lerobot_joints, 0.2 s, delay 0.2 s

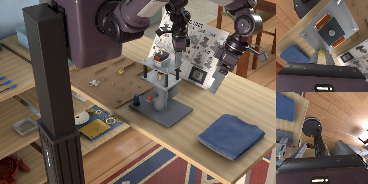R joints -1 135 -16 114 -77 52 153, 271 -439 1208, -36 17 -92, -73 -67 16, 110. L joints 110 1 -130 90 -51 20 -31, 466 -6 1021, -1 0 -100, 50 87 0, 23. Torso joints 875. Base. Camera -538 -1252 1914, 45 70 -55, 84 -55 -1
{"right_j1.pos": -0.8, "right_j2.pos": 135.2, "right_j3.pos": -16.2, "right_j4.pos": 114.0, "right_j5.pos": -76.6, "right_j6.pos": 51.6, "right_j7.pos": 152.8, "right_grip.pos": 100, "left_j1.pos": 109.7, "left_j2.pos": 0.9, "left_j3.pos": -129.5, "left_j4.pos": 90.3, "left_j5.pos": -50.8, "left_j6.pos": 19.9, "left_j7.pos": -30.8, "left_grip.pos": 21, "t1.pos": 875.3, "forward.pos": 0.0, "left.pos": 0.0, "turn_left.pos": 0.0}

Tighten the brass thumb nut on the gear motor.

{"right_j1.pos": -0.7, "right_j2.pos": 135.2, "right_j3.pos": -16.1, "right_j4.pos": 114.2, "right_j5.pos": -76.6, "right_j6.pos": 51.6, "right_j7.pos": 153.0, "right_grip.pos": 100, "left_j1.pos": 110.5, "left_j2.pos": 0.8, "left_j3.pos": -130.5, "left_j4.pos": 90.7, "left_j5.pos": -49.4, "left_j6.pos": 20.0, "left_j7.pos": -81.6, "left_grip.pos": 9, "t1.pos": 875.4, "forward.pos": 0.1, "left.pos": -0.1, "turn_left.pos": 0.0}
